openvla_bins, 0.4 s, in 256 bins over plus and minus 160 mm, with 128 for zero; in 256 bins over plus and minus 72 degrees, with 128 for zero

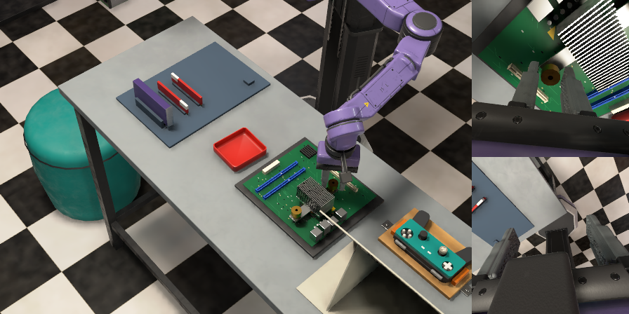R -255 -606 1807, 0 64 77, -27 -74 62, 94. L 236 62 1590, 0 64 77, -99 -10 9, 32. Base. Camera 1325, 0 -64 -76

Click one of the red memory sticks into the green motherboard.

128 128 128 128 128 128 255 128 128 128 128 128 128 87 128 128 128
